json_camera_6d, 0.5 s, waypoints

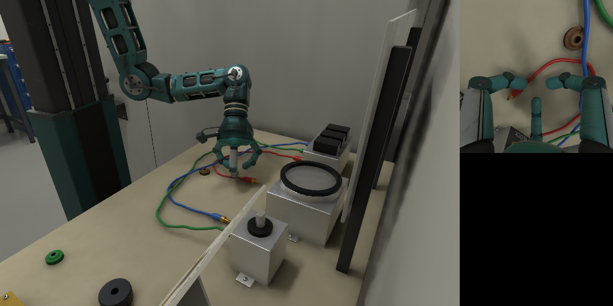R 17 50 768, 3 88 47, 12 -47 87, 35, tips 0 -25 136, 22 13 136, -23 13 136. Base. Camera 429, -1 -88 -48
{"arm": {"position": [0.017, 0.050, 0.768], "rotation": [-0.992, -0.035, 0.121, 0.123, -0.469, 0.875], "gripper": 0.035, "thumb": [0.000, -0.025, 0.136], "index": [0.022, 0.013, 0.136], "middle": [-0.023, 0.013, 0.136]}, "base": [0.000, 0.000, 0.000]}

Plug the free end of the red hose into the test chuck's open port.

{"arm": {"position": [0.019, 0.060, 0.762], "rotation": [-0.940, -0.142, 0.309, 0.339, -0.452, 0.825], "gripper": 0.020, "thumb": [0.000, -0.022, 0.135], "index": [0.016, 0.009, 0.134], "middle": [-0.016, 0.009, 0.134]}, "base": [0.000, 0.000, 0.000]}
